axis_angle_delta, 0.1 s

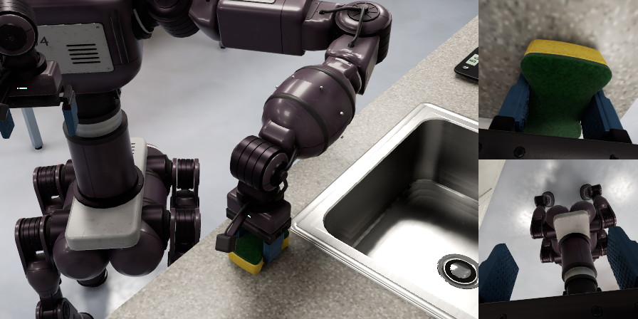R 459 19 1110, 0 0 -100, 0 -100 0, 94. L 581 366 931, 0 0 -100, -71 -71 0, 51. Camera 1215 300 1633, -77 5 -63, 7 100 -1

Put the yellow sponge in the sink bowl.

right position: 0.0 0.0 0.0
left position: -0.1 0.0 -0.1; rotation: -0.55 0.79 -0.26 0.1; gripper: 4.9
